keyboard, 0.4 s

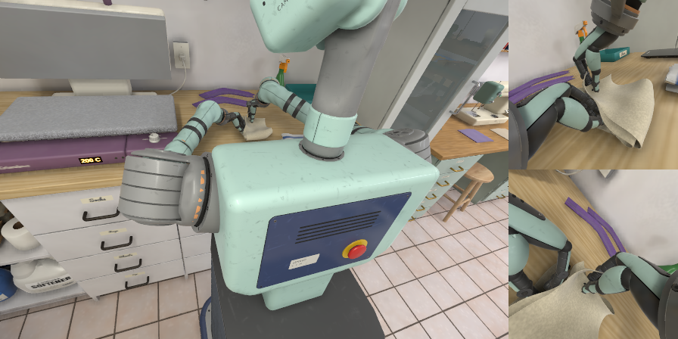R 51 506 903, 0 100 0, -37 0 93, 0, tips 13 32 106, 18 43 106, 3 43 107. L 21 527 845, 61 79 2, -18 16 -97, 6, tips 13 -30 105, 18 -48 106, 3 -49 105. Base. Camera 1133, 8 66 75, 99 -13 0

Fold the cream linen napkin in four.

R> a2 w3 thumb -5 -40 22 index 3 34 16 middle -2 28 10 L> a2 r5 z24 thumb 0 13 0 index 0 -13 0 middle 0 -16 -1
